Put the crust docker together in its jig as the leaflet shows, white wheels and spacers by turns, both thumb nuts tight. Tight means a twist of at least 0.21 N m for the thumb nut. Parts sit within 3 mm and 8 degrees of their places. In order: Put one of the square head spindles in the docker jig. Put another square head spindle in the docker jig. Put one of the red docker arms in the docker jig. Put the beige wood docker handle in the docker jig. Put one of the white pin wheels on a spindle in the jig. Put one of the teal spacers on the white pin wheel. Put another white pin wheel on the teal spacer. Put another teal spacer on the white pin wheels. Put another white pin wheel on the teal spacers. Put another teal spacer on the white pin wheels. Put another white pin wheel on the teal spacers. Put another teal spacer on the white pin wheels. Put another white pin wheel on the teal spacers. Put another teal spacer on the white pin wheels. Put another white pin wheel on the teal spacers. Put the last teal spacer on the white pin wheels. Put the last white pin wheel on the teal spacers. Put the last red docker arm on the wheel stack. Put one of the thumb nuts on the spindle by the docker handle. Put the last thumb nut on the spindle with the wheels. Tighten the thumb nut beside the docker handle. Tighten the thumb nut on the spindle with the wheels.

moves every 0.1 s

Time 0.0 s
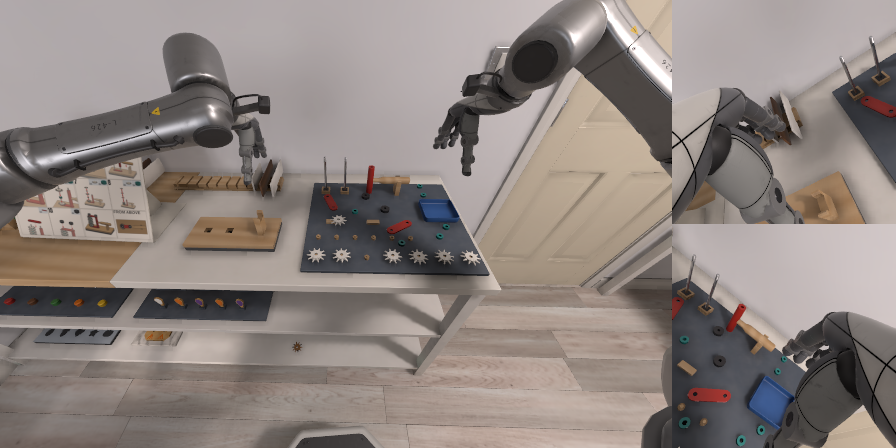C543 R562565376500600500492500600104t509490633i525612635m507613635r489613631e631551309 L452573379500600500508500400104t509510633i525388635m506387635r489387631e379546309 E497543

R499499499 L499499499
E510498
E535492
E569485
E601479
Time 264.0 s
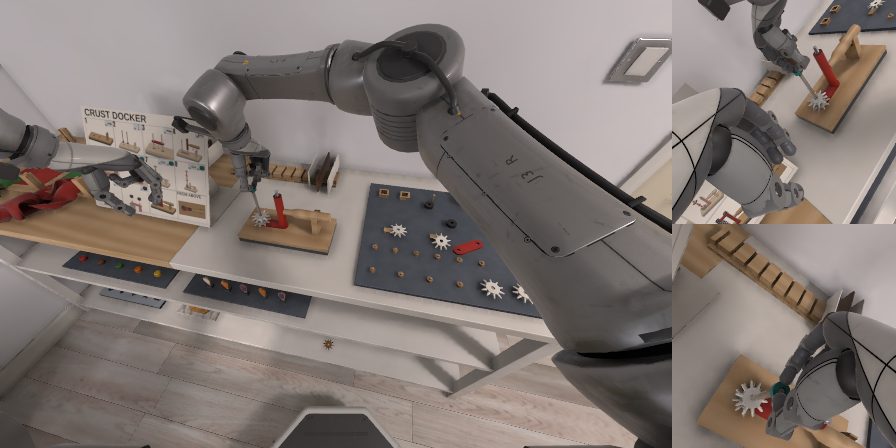C545 R446598376494597477521524595003t517537622i519565623m507549568r489546561e523526328 L399584346501600500439501421030t515472635i526426636m507426635r489456571e353520248 E500546

R501502499t500506498
R502503498t500506498
R502503498t500506498
R502502499t500506497
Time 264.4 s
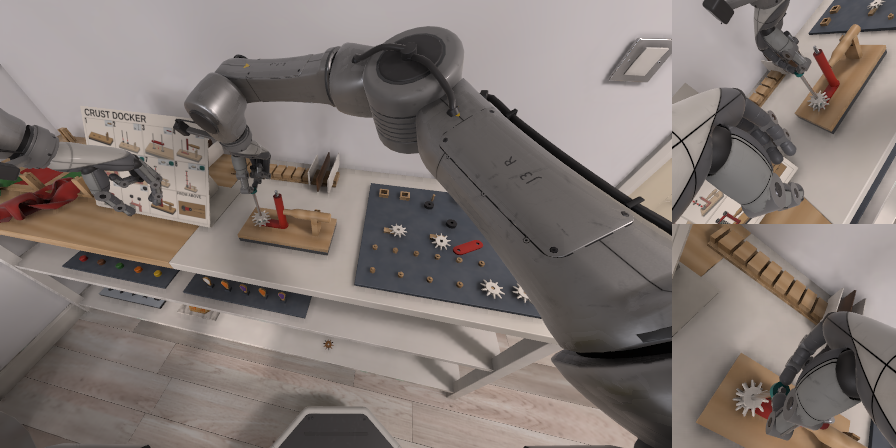C545 R446599376494597477521524595003t517537622i519565623m507549568r489546561e523527329 L399584346501600500439501421030t515472635i526426636m507426635r489456571e353520248 E500546

R501502499t500506497
Rt500506497
Rt500506498
Rt500506498
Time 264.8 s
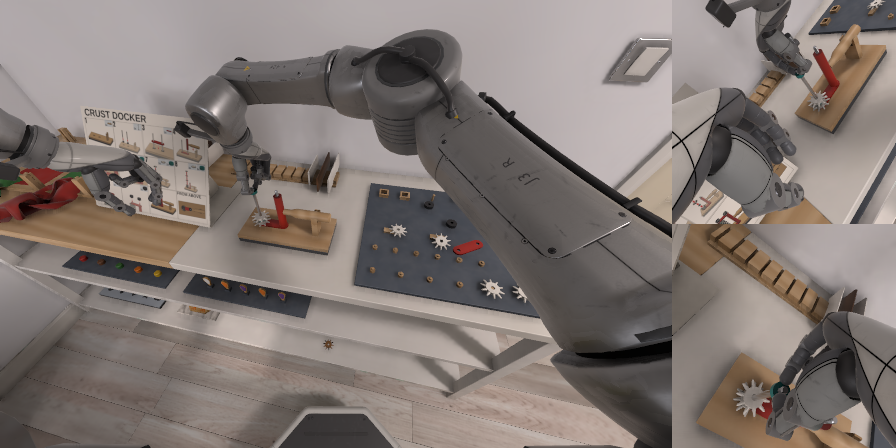C545 R446600376494597477521524595004t518537622i519565623m507549568r489546561e523528329 L399584346501600500439501421030t515472635i526426636m507426635r489456571e353520248 E500546

Rt500507498
Rt500507498
Rt500503499i500498499
Rt500499500i500499500
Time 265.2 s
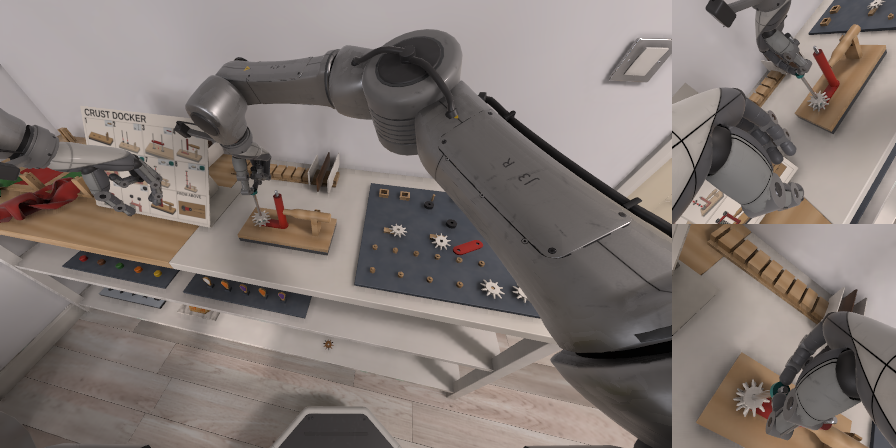C545 R446600376494597477521524595003t517537622i519565623m507549568r489546561e523528329 L399584346501600500439501421030t515472635i526426636m507426635r489456571e353520248 E500546

Ri500501500
Rt500499500
Rt500499500i500502500
Rt500498500i500502500
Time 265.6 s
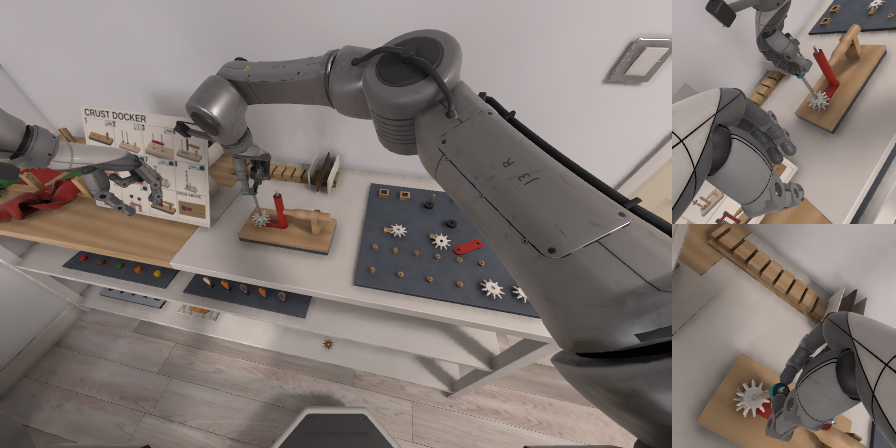C545 R446600376494597477521524595005t517536622i519566623m507549568r489546561e523528329 L399584346501600500439501421030t515472635i526426636m507426635r489456571e353520248 E500546

Rt499494500i499505500m500500501r500500501
Rt499491500i499508500m500499506r500498505
Rt498489500i498511500r500499506
Rt498489500i498511500m500500506r500499506
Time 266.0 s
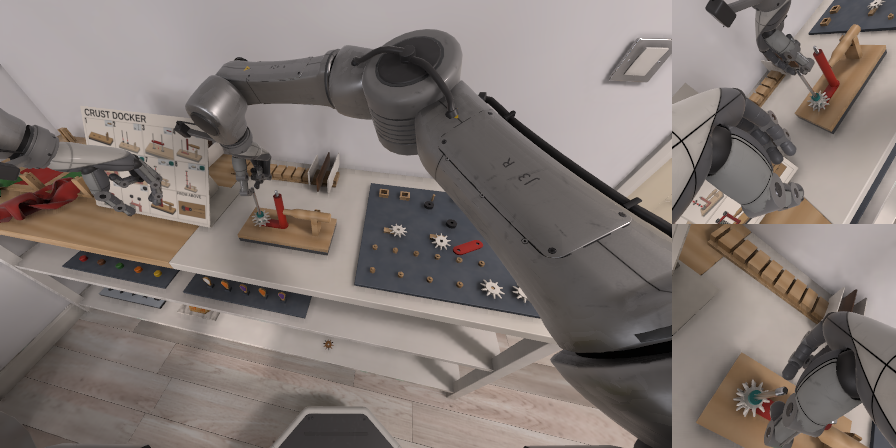C545 R446600376494597477521524595015t516529622i518572623m507548571r489545564e523528329 L399584346501600500439501421030t515472635i526426636m507426635r489456571e353520248 E500546

Rm500500506r500499506
Rm500500506
Rr500499503
Rt500499500
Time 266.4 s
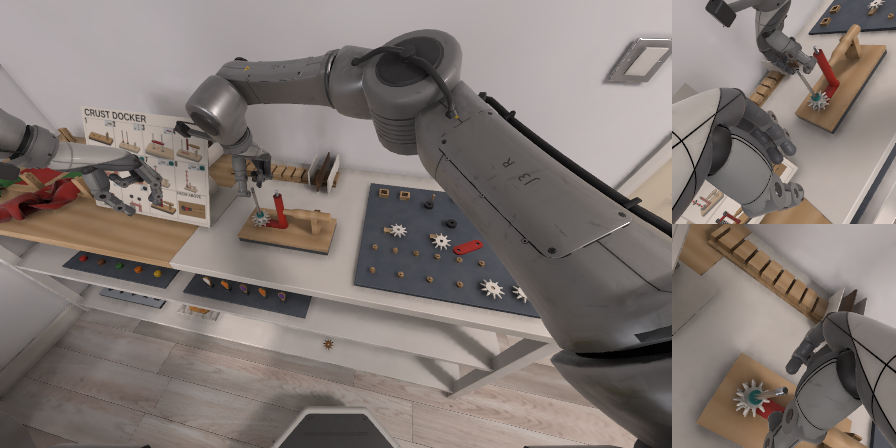C545 R446600376494597477521524595028t515520622i516582623m507548579r489543571e523528329 L399584346501600500439501421030t515472635i526426636m507426635r489456571e353520248 E500546

hold
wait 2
R501495498
R501489498
R502480498
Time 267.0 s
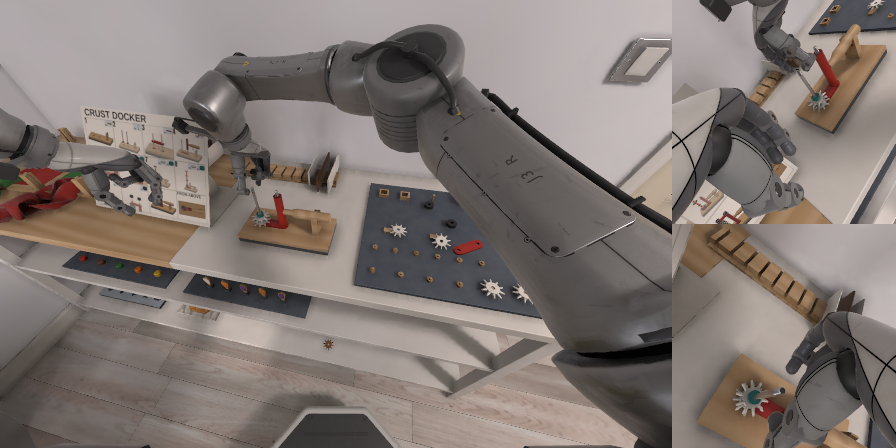C545 R446597376494597477521524595029t515520622i516582623m507548580r489543571e523526328 L399584346501600500439500421030t515472635i526426636m507426635r489456571e353520248 E500546

R504473497
R512470495
R523472492501501499500
R537483487501503499500e532475502
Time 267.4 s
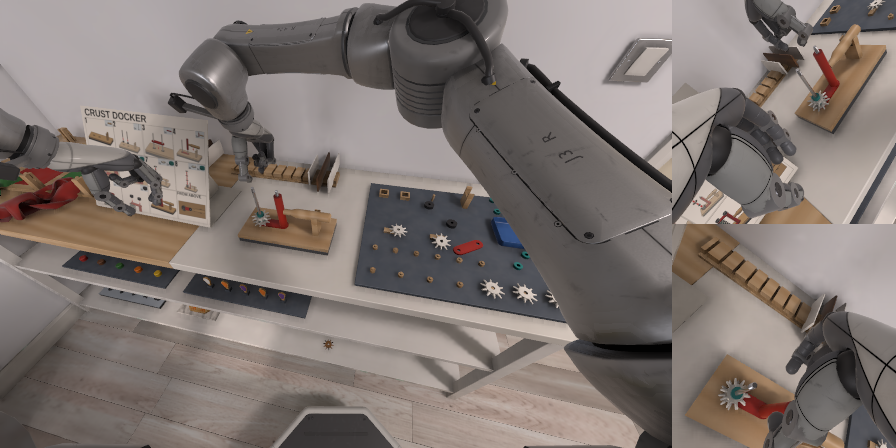C545 R452586374495597478522522595029t515520622i516582623m507548580r489543571e529519328 L399584346501600500439501421030t515472635i526426636m507426635r489456571e353520248 E500546

R547495483502503499500
R552503481502503499500
R552504481501503499500
R550505481501504498500
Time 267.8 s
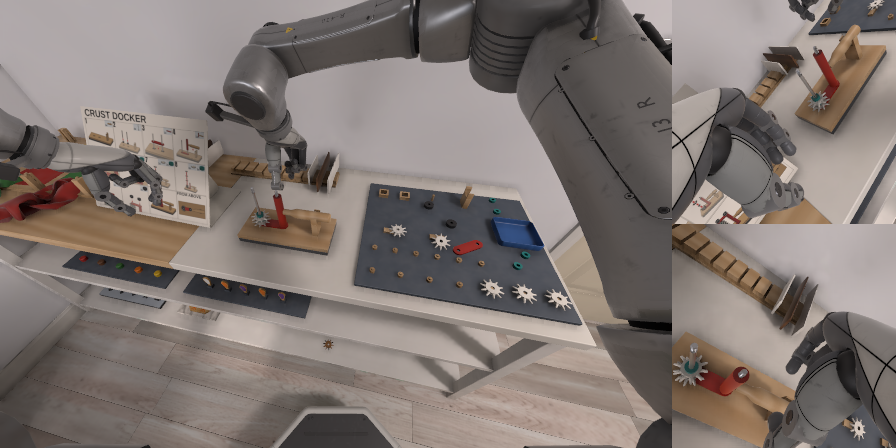C545 R473587367494598482527519594029t515520622i516582623m507548580r489543571e548509329 L399584346501600500439501421030t515472635i526426636m507426635r489456571e353520248 E500546

R550505480501504498500
R551504479501503498500
R552504480501503498500
R552505480501503498500e538490491
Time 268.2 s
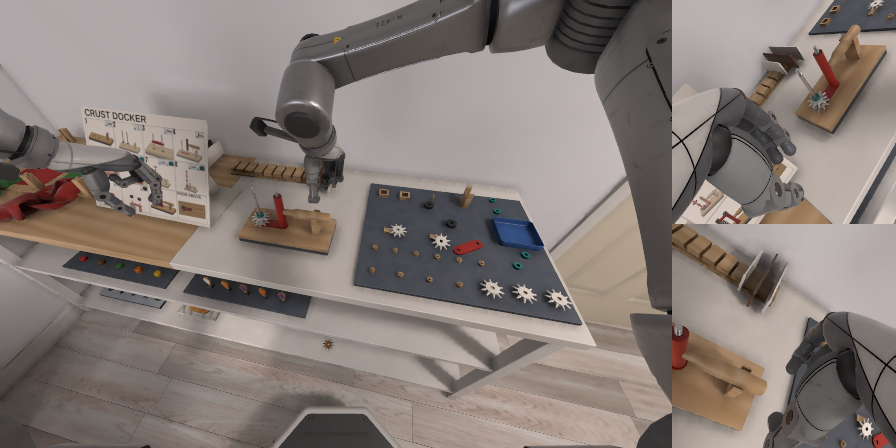C545 R494589359495599485531516594029t515520622i516582623m507548580r489543571e566504327 L399584346501600500439501421030t515472635i526426636m507426635r489456571e353521248 E500546

R552505481502503498500
R551504482502504498500
R551503482501504498500
R552504481501503498500
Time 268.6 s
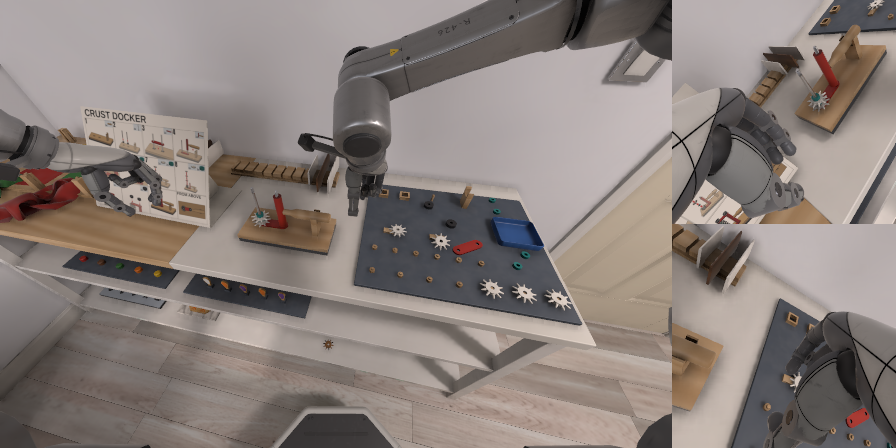C545 R514591352496599488536512592029t515520622i516582623m507548580r489543571e583500322 L399584346501600500439501421030t515472635i526426636m507426635r489456571e352521248 E500546

R552504481501503499500e539496482
R551504481502504499500
R551504480502504498500
R551504480501503498500
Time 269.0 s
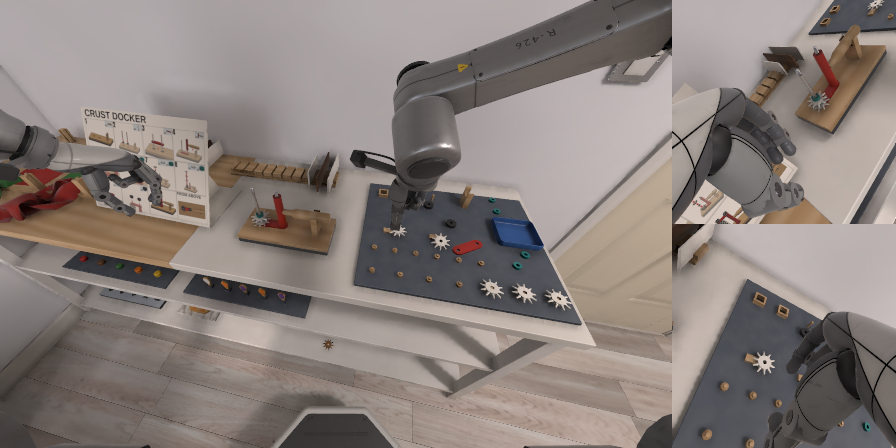C545 R535593345496600492541509591029t515520622i516582623m507548580r489543571e600499314 L399584346501600500439501421030t515472635i526426636m507426635r489456571e352521248 E500546

R551504480501503498500
R552504480502504498500e540504470
R551504480502504498500
R550504481502503498500
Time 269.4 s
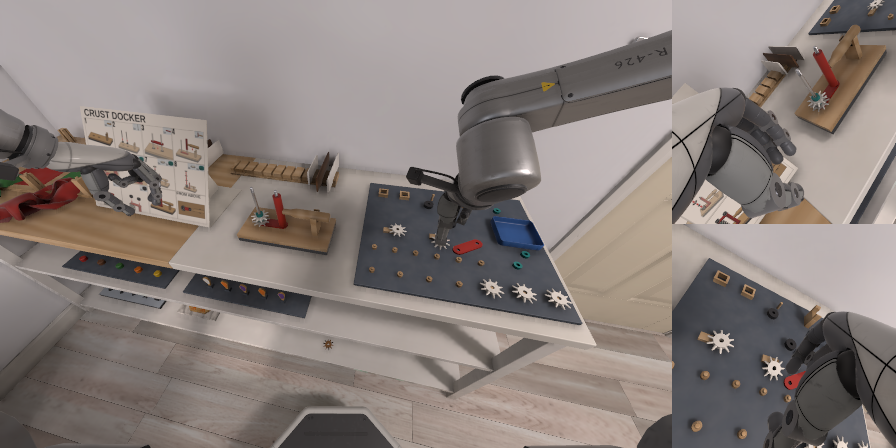C545 R556594338498600495545505589029t515520622i516582623m507548580r489543571e618500301 L398584346501600500439501421030t515472635i526426636m507426635r489456571e352521248 E500546

R550505481502503498500e540510460
R551506481502504499500
R550507481502504499500
R548514482502504498500
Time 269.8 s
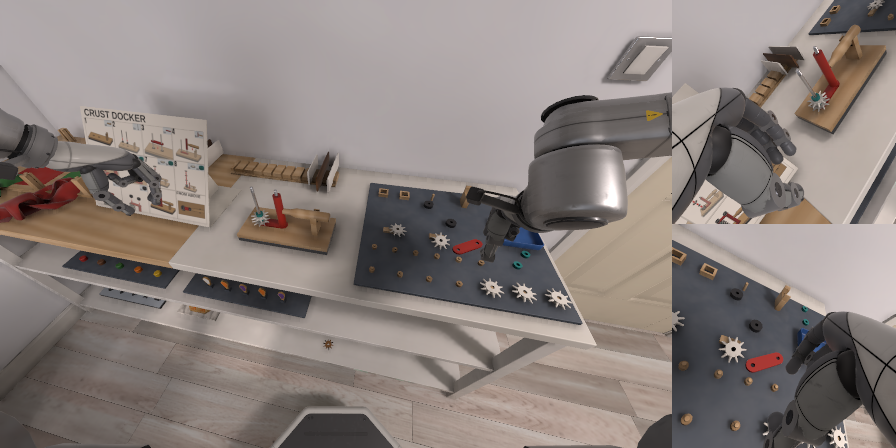C545 R577597331498600498550502587029t515520622i516582623m507548580r489543571e636506282 L398584346501600500439501421030t515472635i526426636m507426635r489456571e352521248 E500546

R544522484502504498500e525520465
R535533487
R524540491501501499500
R514541494
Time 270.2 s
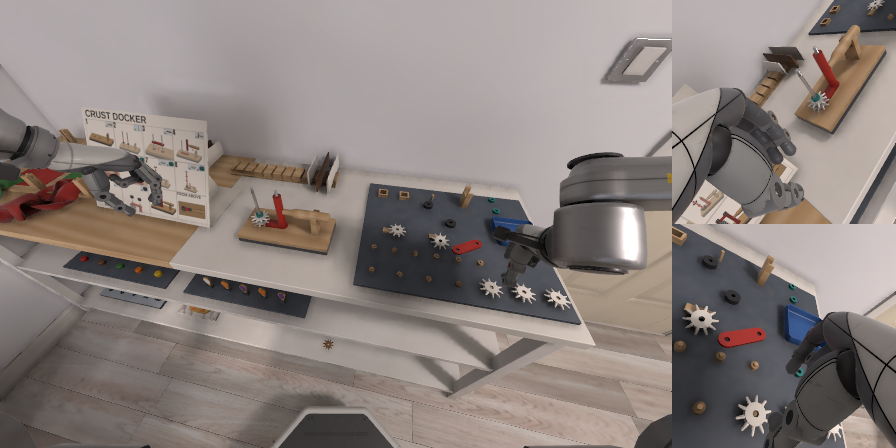C545 R590612327500600500552500585029t515520622i516582623m507548580r489543571e644515272 L398584346501600500439501421030t515472635i526426636m507426635r489456571e352520249 E500546

R506537497
R501530498e492507527
R500524498
R500517498
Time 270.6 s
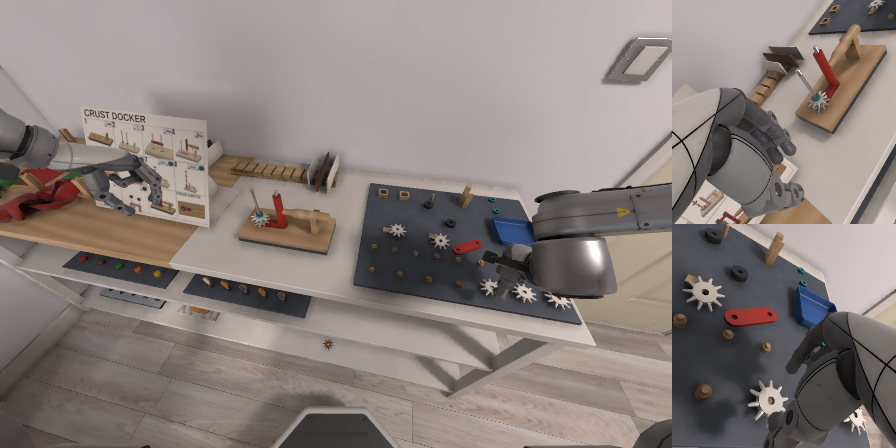C545 R591625326500600500552500585029t515520622i516582623m507548580r489543571e642519280 L398584346501600500439500421030t515472635i526426636m507426635r489456571e352520248 E500546

R500511498
R500505499
hold
hold
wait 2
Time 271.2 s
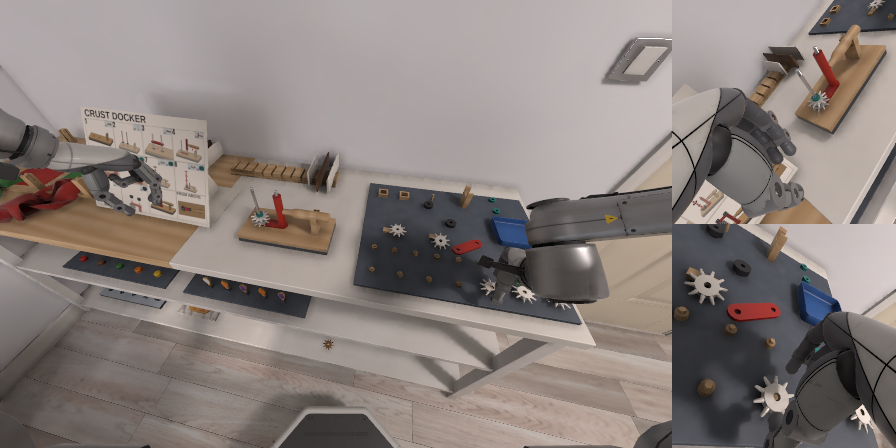C545 R591627326500600500552500585029t515520622i516582623m507548580r489543571e641520283 L398584346501600500439500421030t515472635i526426636m507426635r489456571e352521248 E500546

hold
R500500499
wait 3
R500500499
R500501499
R500503499
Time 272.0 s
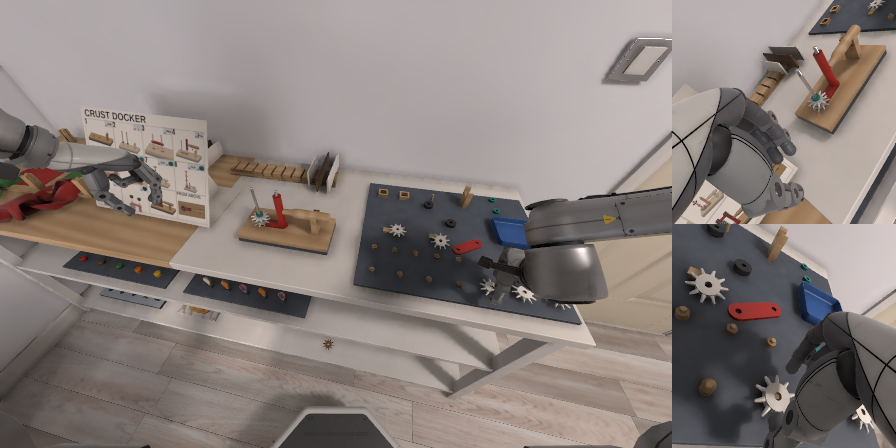C545 R591627326500600500552500585029t515520622i516582623m507548580r489543571e641521283 L398584346500600500439500421030t515472635i526426636m507426635r489456571e352521248 E500546

R500504499
R500505498
R500505498
R500505499
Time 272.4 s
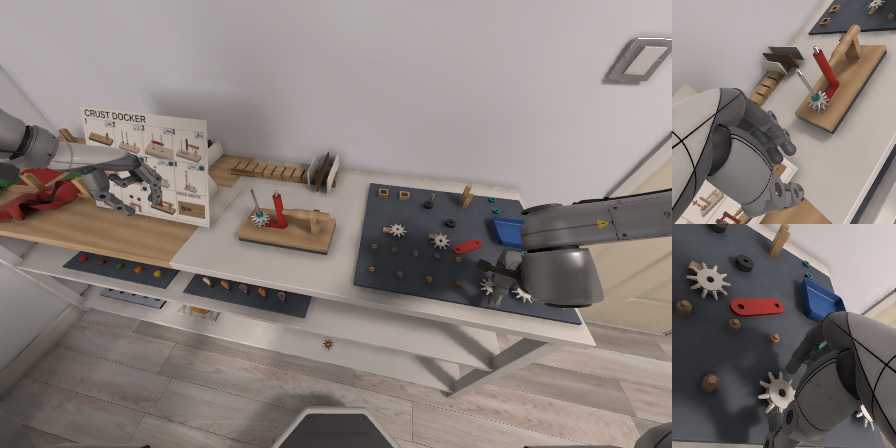C545 R591629326500600500552500585029t515520622i516582623m507548580r489543571e641522285 L398584346500600500439500421030t515472635i526426636m507426635r489456571e352521248 E500546

R501504499
R501503499
hold
R500500499
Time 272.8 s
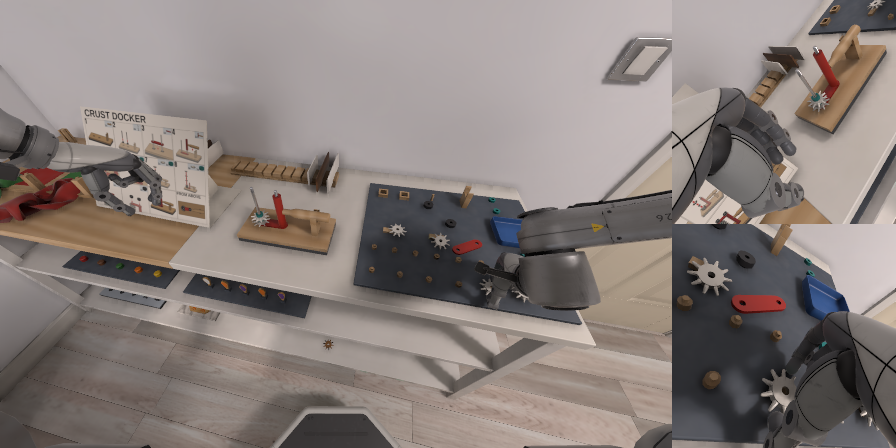C545 R591631326500600500552500585029t515520622i516582623m507548580r489543571e641523286 L398584346501600500439500421030t515472635i526426636m507426635r489456571e352521248 E500546

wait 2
Rt500502500i500497500
Rt501504500i501495500
hold
Rt501504500i501495500
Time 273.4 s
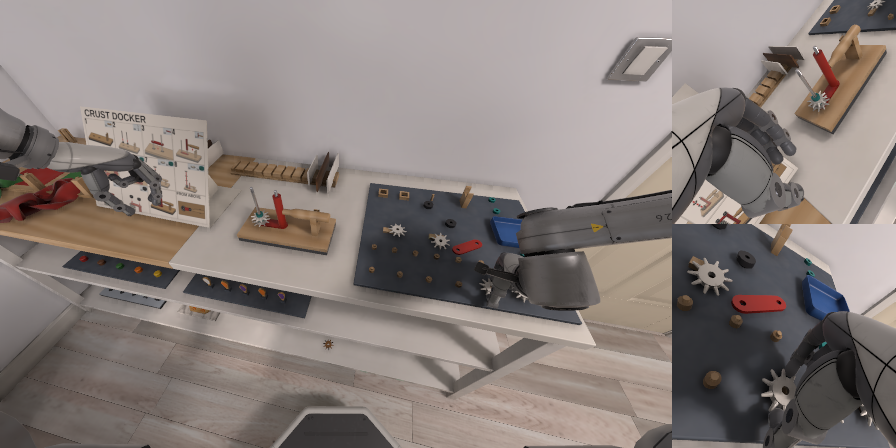C545 R591631326500600500552500585024t515523622i517578623m507548580r489543571e641523286 L398584346501600500439500421030t515472635i526426636m507426635r489456571e352521248 E500546

Rt501504500i501495500
Rt501504500i500495500
Rt501505500i500495500
Rt501505500i500494500
Rt501506500
Ri501493499
Rt501506499i501493499
Rt501507499i501492499
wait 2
Ri501491498
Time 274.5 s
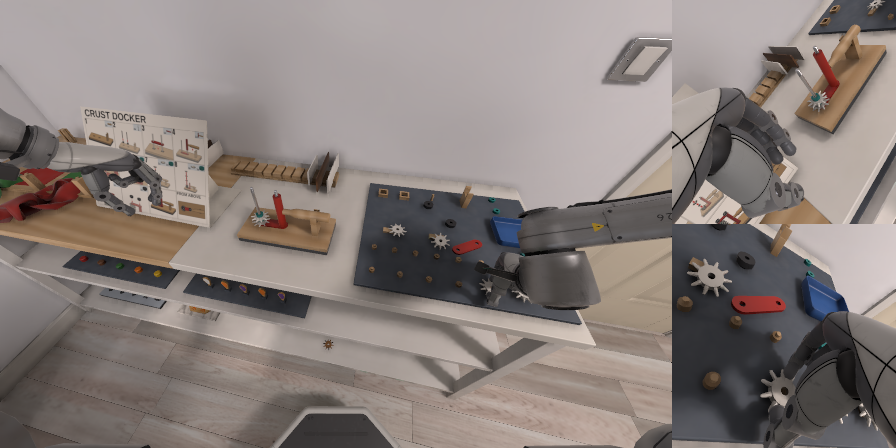C545 R591630326500600500552500585019t516526623i517574626m507548580r489543571e641523286 L398584346501600500439500421030t515472635i526426636m507426635r489456571e352521248 E500546

R500500499
R500499499t501507499
R500498499t500502499
R500498498i501491498
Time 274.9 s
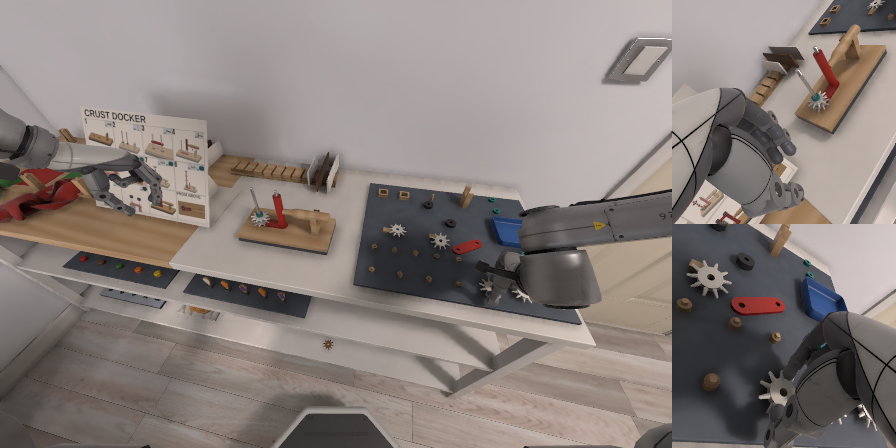C545 R591630326500600500552500585017t516527623i517573626m507547579r489543571e641522286 L398584346500600500439500421030t515472635i526426636m507426635r489456571e352520248 E500546

R500498498
R500497498i501491498
R500496498
R500496498i501492498
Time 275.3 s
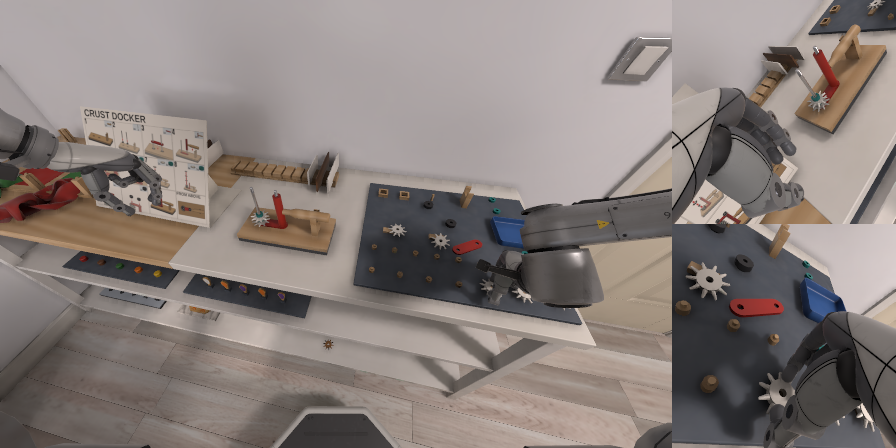C545 R591629326500600500552500585017t516527623i517571626m507547579r489543571e641522285 L398584346500600500439500421030t515472635i526426636m507426635r489456571e352521248 E500546

R499495498i501491498
R499495498
R500494498i501491498
R501494499t500502499i501491498m500500501
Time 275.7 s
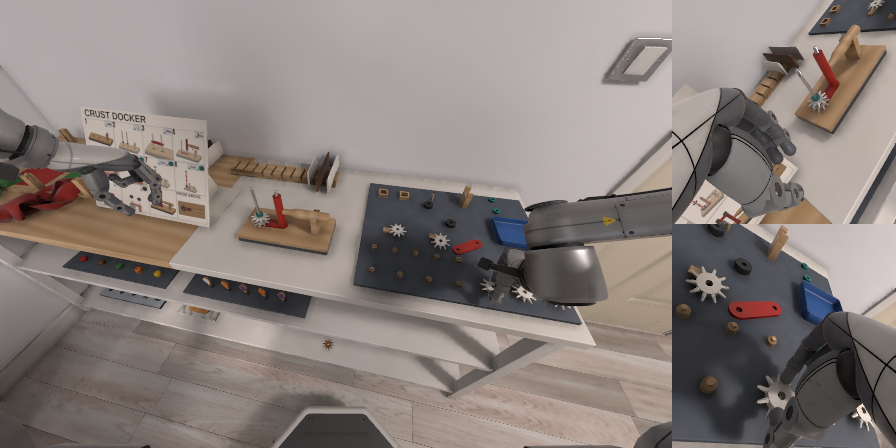C545 R591627325500600500552500585018t515524623i518567626m507547579r489543571e642521283 L398584346501600500439501421030t515472635i526426636m507426635r489456571e352521248 E500546

hold
R500498500t500502499i501491498
Rt500502499i501491498
Rt500502499i501491497
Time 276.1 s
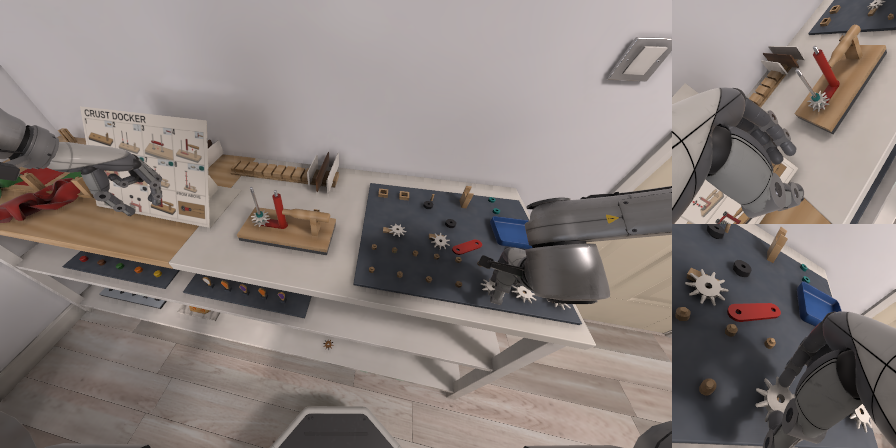C545 R591626326500600500552500585019t515521623i518564626m507547580r489543571e642521283 L398584346500600500439500421030t515472635i526426636m507426635r489456571e352520248 E500546

Ri501494497
R500498499t501507499i502492496m500500499r500500499
R499495499t501511498i502490494m500500496r500500497
R498490500t501512498i502489494
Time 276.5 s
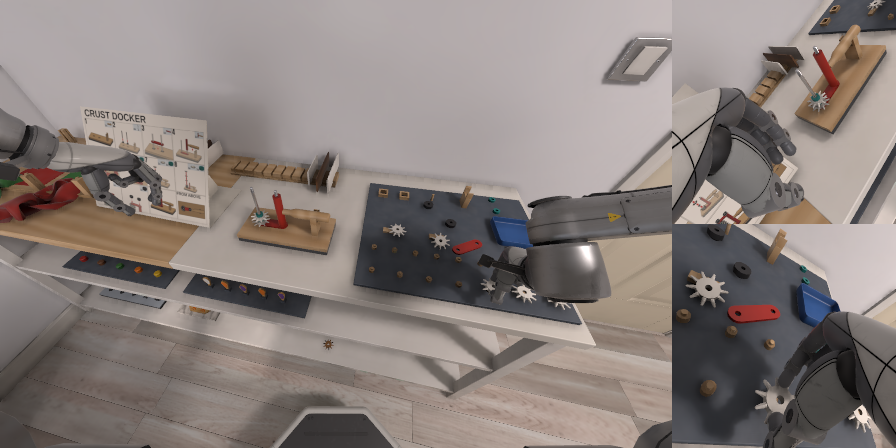C545 R590625326500600500552500585019t515520623i519562625m507547578r489543569e642520282 L398584346500600500439500421030t515472635i526426636m507426635r489456571e352521248 E500546

R497484500t501512498m500500497r500500497
R495478501t501512498m500500497r500500497e499488493
R494473501t501512498m500500497r500500497
R491468503
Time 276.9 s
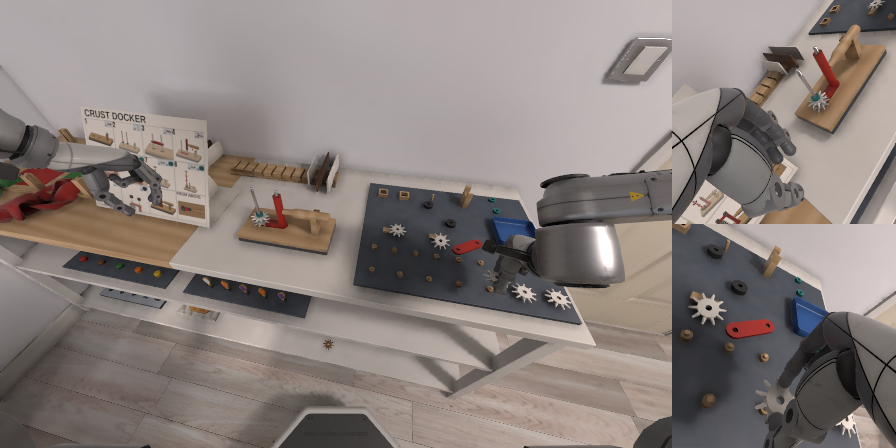C545 R588615326500600501552499585019t515520623i519562625m507547574r489543566e642516279 L398584346501600500439500421030t515472635i526426636m507426635r489456571e352520248 E500546

R488463504t501512498m500500497r500501497
R483459506
R477459508t501512498m500500497r500501497
R469462511t501512498m500500497r500501497e479475521
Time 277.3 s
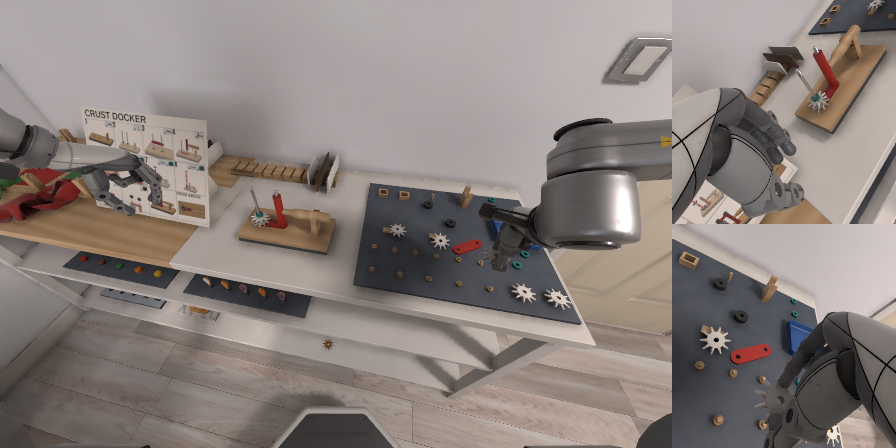C545 R580599330500600501552499585019t515520623i519562625m507547571r489545562e640510277 L398584346500600500439500421030t515472635i526426636m507426635r489456571e352521249 E500546

R463468513
R459475515500498500500
R455482517501497501500t501512498m500501498r500502499
R454488517501496502500e460483538
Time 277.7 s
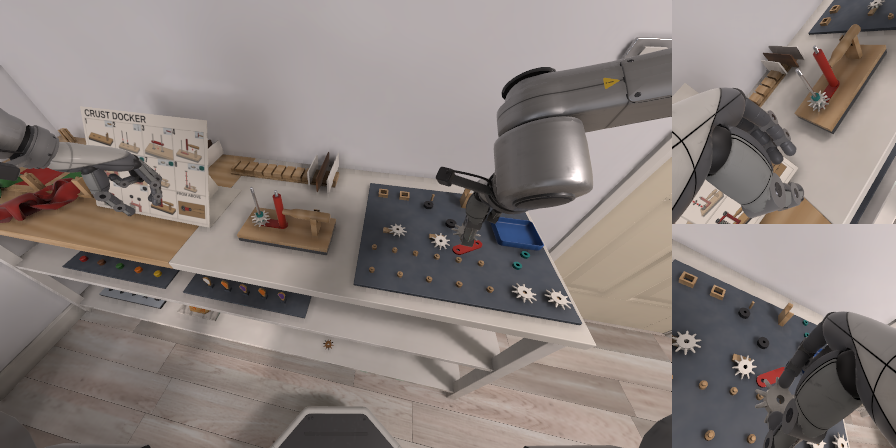C545 R562589336500600501550499587019t515520623i519562625m507548568r489546560e626500291 L398584346500600500439500421030t515472635i526426636m507426635r489456571e352520248 E500546

R453494517501496502500
R453498518501497501500
R453500519502497501500
R453500518502497501500e456497531
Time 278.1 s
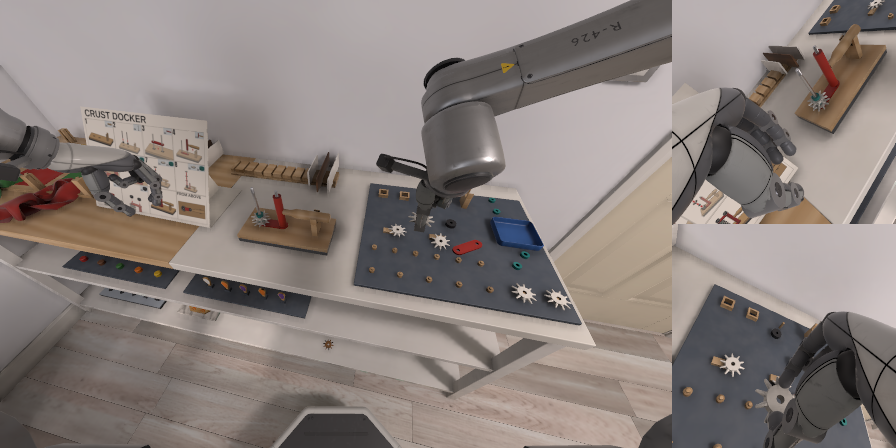C545 R542589344499600502546498589019t515521623i519562625m507548567r489547560e608496307 L398585346500600500439500421030t515472635i526426636m507426635r489456571e352520248 E500546

R454500517502497502500
R453499517501497502500
R453499517501497501500
R452499517502497501500e456502520
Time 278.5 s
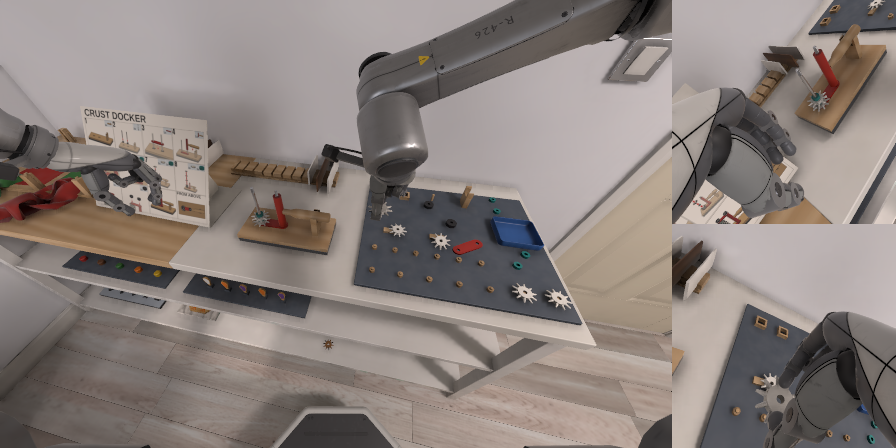C545 R521588351498600503542498591019t515521623i519562625m507548567r489547560e589496317 L399584346500600500439500421030t515472635i526426636m507426635r489456571e352521248 E500546

R452499517502497502500
R453499517502497502500
R453499517
R453499518502497501500
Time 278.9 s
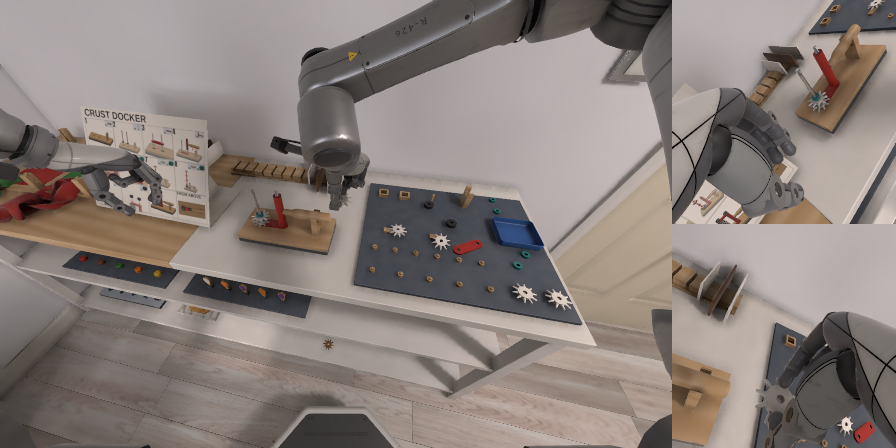C545 R500588358497600504540497592019t515521623i519562625m507548567r489547560e571498323 L399584346500600500439500421030t515472635i526426636m507426635r489456571e352520248 E500546

R453499518502497501500
R454499518502497502500e460510507
R454499517502497502500
R454498517502497502500
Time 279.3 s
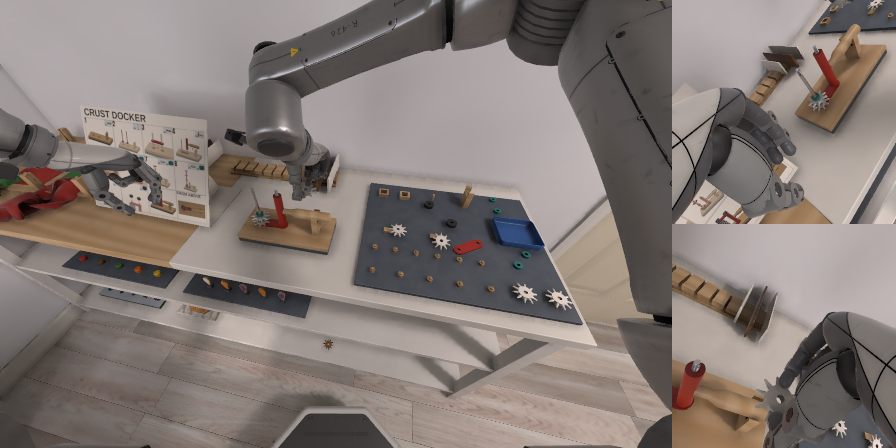C545 R483588365496600506536496593019t515521623i519562625m507548567r489547560e554502326 L399584346500600500439500421030t515472635i526426636m507426635r489456571e353520248 E500546

R455499517502497501500
R456499517502497501500
R457499517
R461499516502498502500
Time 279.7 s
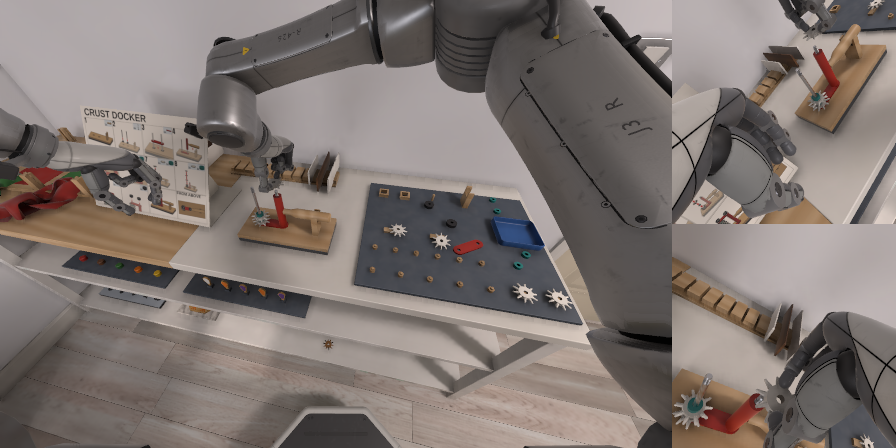C545 R461588372495600506533496594019t515521623i519562625m507548567r489547560e538508327 L399584346500600500439500421030t515472635i526426636m507426635r489456571e353520248 E500546

R465499514502498502500
R471499513502498502500
R476500511502498501500
R483504508
